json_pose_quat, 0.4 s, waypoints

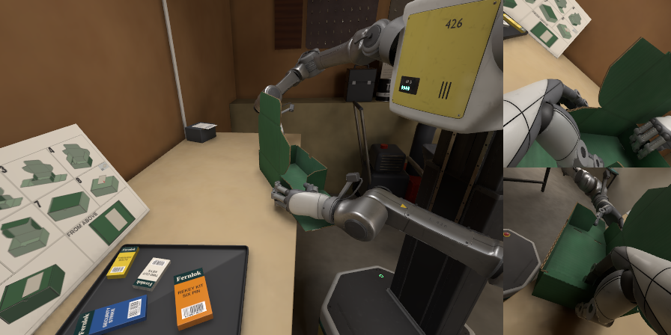R 404 -310 893, -1 -4 -100, 13 99 -4, 13, tips 16 35 134, 25 64 135, 6 65 136, -11 66 131. L 426 -74 900, -7 -98 -17, -100 8 0, 67, tips 11 -7 134, 25 -91 135, 6 -90 135, -11 -88 131. Camera 636 527 1263, -14 -89 -43, -98 17 -4
{"right": {"position": [0.404, -0.310, 0.893], "rotation": [0.005, -0.067, -0.998, 0.021], "gripper": 0.013, "thumb": [0.016, 0.035, 0.134], "index": [0.025, 0.064, 0.135], "middle": [0.006, 0.065, 0.136], "ring": [-0.011, 0.066, 0.131]}, "left": {"position": [0.426, -0.074, 0.900], "rotation": [0.473, 0.520, -0.560, 0.438], "gripper": 0.067, "thumb": [0.011, -0.007, 0.134], "index": [0.025, -0.091, 0.135], "middle": [0.006, -0.090, 0.135], "ring": [-0.011, -0.088, 0.131]}}

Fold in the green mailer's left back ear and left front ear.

{"right": {"gripper": 0.010, "thumb": [0.017, 0.038, 0.134], "index": [0.025, 0.065, 0.135]}, "left": {"gripper": 0.062, "thumb": [0.012, -0.010, 0.133], "index": [0.025, -0.092, 0.135], "middle": [0.006, -0.093, 0.135], "ring": [-0.011, -0.092, 0.131]}}
